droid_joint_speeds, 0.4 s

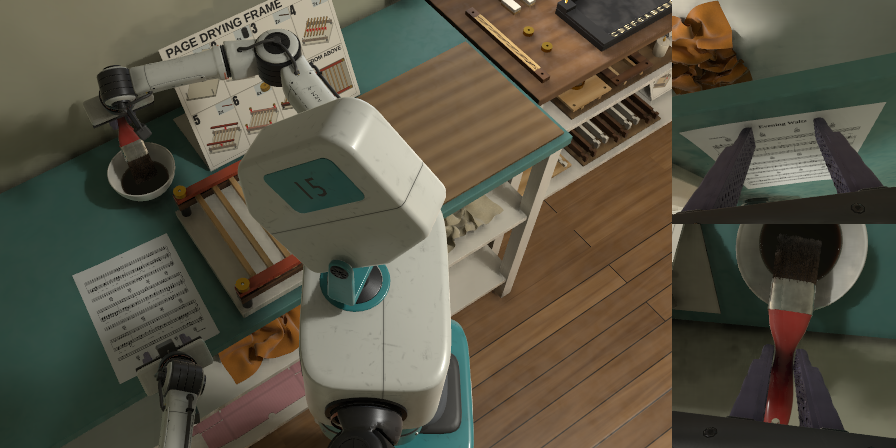R joints 101 59 -103 77 -113 81 -102, 584 -537 168, 27 -43 -86, 85 53 0, 23. L joints 70 26 -97 110 42 -48 -140, 443 -75 18, 35 -55 -76, 85 53 0, 66. Torso joints 344. Base. Camera 59 545 1438, 4 -55 -84, -100 -4 -2

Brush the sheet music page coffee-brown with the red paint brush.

[-0.01, -0.01, -0.11, 0.01, 0.01, -0.10, 0.05, 0.92, 0.01, 0.00, 0.00, 0.01, 0.01, -0.01, 0.00, 0.49, -0.003, 0.000, 0.000, 0.000]
